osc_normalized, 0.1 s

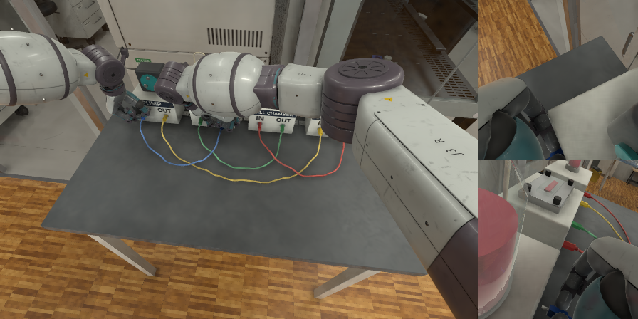R 738 139 35, 21 5 -98, -1 -100 -5, 0, tips 25 43 133, 27 70 136, 9 56 79. L 750 431 35, 17 -49 -85, -1 -87 50, 0, tips 26 -42 134, 27 -68 136, 9 -56 78. Base. Head 7 53. Camera 165 9 628, 60 7 -80, 12 -99 0

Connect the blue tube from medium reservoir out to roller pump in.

[0.000, 0.000, 0.000, 0.000, 0.000, 0.000, 1.00, 0.000, 0.000, 0.000, 0.000, 0.000, 0.000, 0.000, 0.000, 0.000, 0.006, 0.001, 0.000, 0.000, 0.000, 0.000, 1.00, -0.006, 0.038, 0.013, -0.006, -0.019, 0.013, 0.000, 0.000, 0.000, 0.000, 0.000, 0.000, 0.000, 0.000]
